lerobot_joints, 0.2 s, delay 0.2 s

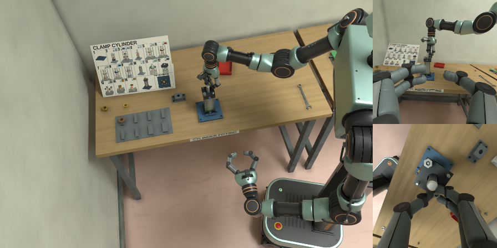R joints 37 5 63 4 -99 33, 604 -279 1041, 0 -1 -100, 82 -57 1, 3, tips 0 -11 146, 12 8 146, -12 11 146. L joints -11 11 84 114 -73 -20, 422 94 1080, 37 -92 11, -93 -37 0, 29, tips 0 24 129, 12 -23 131, -12 -23 131. Torso joints 943. Base. Camera 395 754 2317, 19 -52 -84, -97 -21 -9
{"right_j1.pos": 36.6, "right_j2.pos": 4.7, "right_j3.pos": 63.0, "right_j4.pos": 3.5, "right_j5.pos": -99.3, "right_j6.pos": 32.6, "right_grip.pos": 2, "right_thumb_x.pos": 0.0, "right_thumb_y.pos": -10.7, "right_thumb_z.pos": 145.9, "right_index_x.pos": 11.5, "right_index_y.pos": 7.9, "right_index_z.pos": 146.3, "right_middle_x.pos": -11.5, "right_middle_y.pos": 10.8, "right_middle_z.pos": 146.5, "left_j1.pos": -10.8, "left_j2.pos": 10.9, "left_j3.pos": 83.6, "left_j4.pos": 113.5, "left_j5.pos": -72.5, "left_j6.pos": -20.1, "left_grip.pos": 23, "left_thumb_x.pos": 0.0, "left_thumb_y.pos": 23.5, "left_thumb_z.pos": 129.2, "left_index_x.pos": 11.5, "left_index_y.pos": -23.0, "left_index_z.pos": 130.6, "left_middle_x.pos": -11.5, "left_middle_y.pos": -22.7, "left_middle_z.pos": 130.5, "t1.pos": 942.8, "forward.pos": 0.0, "left.pos": 0.0, "turn_left.pos": 0.0}

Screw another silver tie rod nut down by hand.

{"right_j1.pos": 37.4, "right_j2.pos": 4.6, "right_j3.pos": 61.5, "right_j4.pos": 3.4, "right_j5.pos": -99.1, "right_j6.pos": 66.4, "right_grip.pos": 0, "right_thumb_x.pos": 0.0, "right_thumb_y.pos": -2.6, "right_thumb_z.pos": 142.6, "right_index_x.pos": 11.5, "right_index_y.pos": 5.5, "right_index_z.pos": 145.3, "right_middle_x.pos": -11.5, "right_middle_y.pos": 6.3, "right_middle_z.pos": 144.9, "left_j1.pos": -10.8, "left_j2.pos": 10.9, "left_j3.pos": 83.6, "left_j4.pos": 113.5, "left_j5.pos": -72.5, "left_j6.pos": -20.1, "left_grip.pos": 23, "left_thumb_x.pos": 0.0, "left_thumb_y.pos": 23.6, "left_thumb_z.pos": 129.2, "left_index_x.pos": 11.5, "left_index_y.pos": -22.4, "left_index_z.pos": 130.8, "left_middle_x.pos": -11.5, "left_middle_y.pos": -22.6, "left_middle_z.pos": 130.1, "t1.pos": 942.8, "forward.pos": 0.0, "left.pos": 0.0, "turn_left.pos": 0.0}
